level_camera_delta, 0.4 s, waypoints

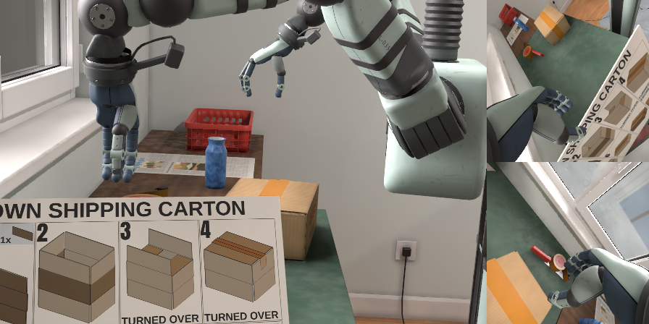R 51 185 1542, 1 100 0, -100 1 1, 50, tips 12 8 104, 17 70 105, 3 71 106, -11 71 102. L -147 215 897, 0 91 -41, 0 -41 -91, 39, tips 13 -13 104, 17 -65 105, 3 -65 105, -10 -66 102. Base. Camera 1274, 1 22 98, 100 -4 0

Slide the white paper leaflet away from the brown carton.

R500500499500500500501t500501500i500500500m500500500r500500500 L506547478500501501501t500500500i500500500m500500500r500500500 B500500500
